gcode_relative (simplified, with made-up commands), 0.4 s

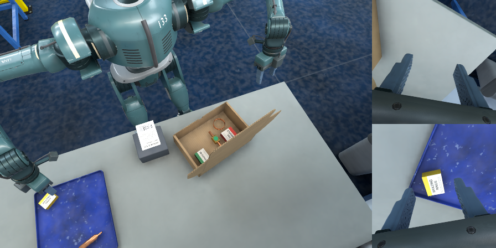R 314 -539 99, 10 -17 -98, 87 49 0, 58. L 346 384 179, 20 2 -98, -9 100 0, 60. Base. Camera 656 -146 876, -37 19 -91, 48 87 -1

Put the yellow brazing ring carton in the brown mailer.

T1 G91 G1 X-1.4 Y-2.9 Z-0.3 A-0.2 B0.3 C-0.4 S57.6
